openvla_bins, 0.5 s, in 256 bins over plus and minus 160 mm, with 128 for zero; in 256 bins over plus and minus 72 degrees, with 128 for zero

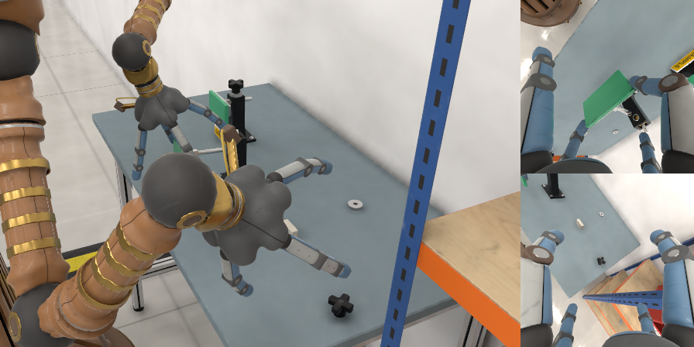R 36 83 874, 44 23 87, 72 49 -49, 195, tips 0 -110 179, 109 0 179, 0 109 179, -109 0 179. L -191 -59 1424, 30 72 62, -45 -47 76, 113, tips 0 66 179, 128 0 172, 0 -67 179, -116 0 177. Base. Camera 826, 2 -86 -52

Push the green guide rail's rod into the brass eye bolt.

128 128 128 128 128 128 255 128 128 128 128 128 128 128 128 128 128 128 128 129 126 130 128 128 128 129 128 128 128 128 128 128 128 128 128 128 128 128 128 128 128
